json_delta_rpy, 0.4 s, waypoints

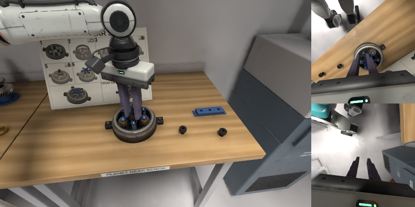R 302 -311 968, 0 0 -100, 99 10 0, 30. L 429 222 953, 0 0 -100, 0 100 0, 25. Base. Head 22 40. Camera 149 32 1272, 71 29 -65, 38 -93 0

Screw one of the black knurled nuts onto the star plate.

{"right": {"position": {"x": 0.0, "y": -0.3, "z": -0.2}, "rotation": {"roll": 0.0, "pitch": 0.1, "yaw": -0.5}}, "left": {"position": {"x": 1.4, "y": 3.0, "z": -2.7}, "rotation": {"roll": 0.4, "pitch": -0.1, "yaw": 0.4}, "grip": 0.00}, "head": {"pan": -0.1, "tilt": 0.0}}
